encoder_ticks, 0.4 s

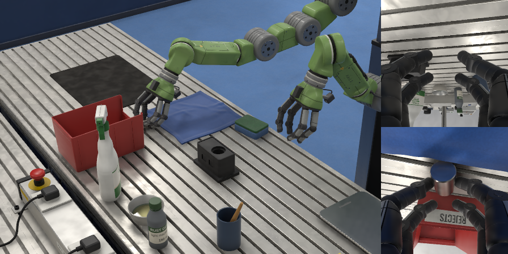R joints 5 59 12 34 163 79 49, 856 -248 29, 62 3 -78, -18 98 -11, 26, tips 18 -21 147, 18 21 147, -18 19 147, -18 -19 147. L joints 4 23 64 52 123 151 19, 652 219 142, 43 -6 -90, 14 99 0, 33, tips 18 25 147, 18 -24 146, -18 -24 146, -18 24 146. Torso joints 603. Camera 1649 1285 1055, -45 -72 -52, -83 55 -3
2109,2721,2189,2432,3901,2948,2605,26,18,-21,147,18,21,147,-18,19,147,-18,-19,147,2099,2311,2777,2644,3448,3766,2259,33,18,25,147,18,-24,146,-18,-24,146,-18,24,146,603

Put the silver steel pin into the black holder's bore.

2109,2719,2190,2433,3901,2949,2604,27,18,-22,147,18,21,146,-18,11,147,-18,-11,147,2099,2311,2777,2644,3448,3766,2259,33,18,25,146,18,-25,146,-18,-25,146,-18,25,146,602
